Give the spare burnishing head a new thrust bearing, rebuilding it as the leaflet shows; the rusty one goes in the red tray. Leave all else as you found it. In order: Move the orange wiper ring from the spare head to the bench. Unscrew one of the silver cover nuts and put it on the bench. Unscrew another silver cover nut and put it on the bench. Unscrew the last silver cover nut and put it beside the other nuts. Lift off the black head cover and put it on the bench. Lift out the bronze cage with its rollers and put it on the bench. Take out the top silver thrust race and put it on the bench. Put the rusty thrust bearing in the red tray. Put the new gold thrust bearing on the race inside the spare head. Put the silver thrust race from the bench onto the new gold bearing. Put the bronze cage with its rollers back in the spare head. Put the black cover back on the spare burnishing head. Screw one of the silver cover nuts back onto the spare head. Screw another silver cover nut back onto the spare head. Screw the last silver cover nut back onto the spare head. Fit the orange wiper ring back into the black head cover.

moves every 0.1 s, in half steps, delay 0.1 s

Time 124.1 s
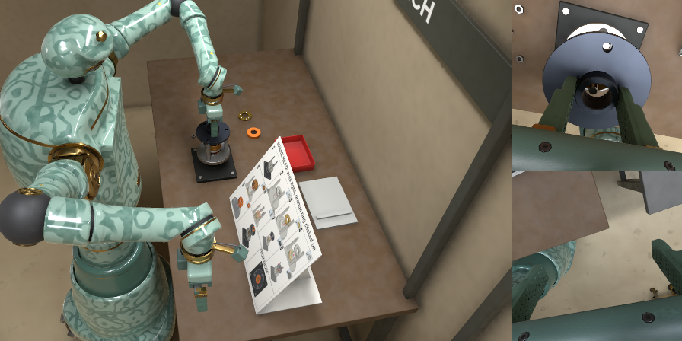C548 R483744387500600500512500401110e415668373 L479777547500600500522500402042e448699608

L482462531
L469478555
L459490576
L452494588
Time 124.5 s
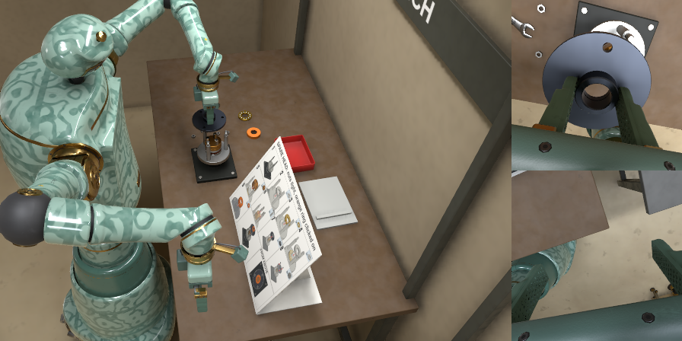C548 R483744387500600500512500401110e415668373 L473773558500600500522500402042e436699618

L448498593
L448508593
L450522592
L452536588
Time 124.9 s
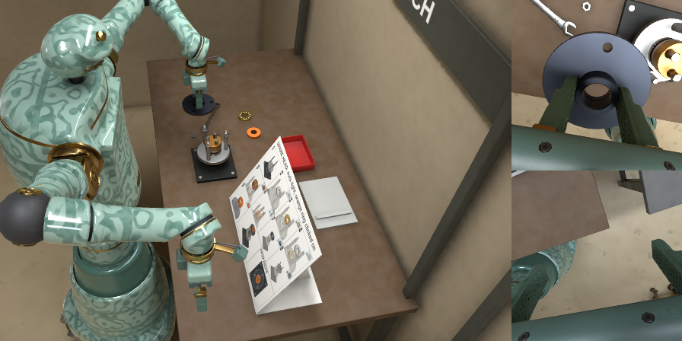C548 R483744387500600500512500401110e415668373 L462775578501600500522500402042e413707630

L454544583
L454548583
L454550583500500500500
L454550583
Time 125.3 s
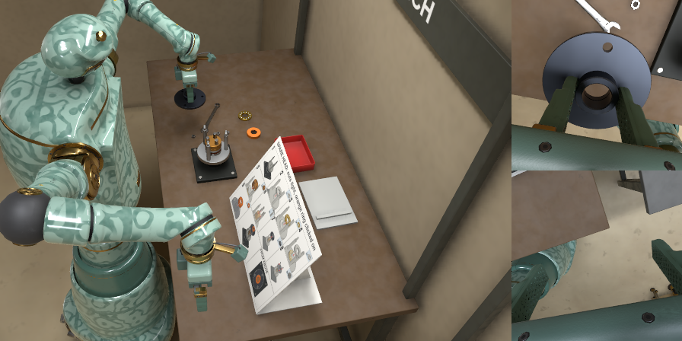C548 R483744387500600500512500401110e415668373 L453786596500600499522499402042e391718633

L454550583
L454548583
L454548583
L456548582
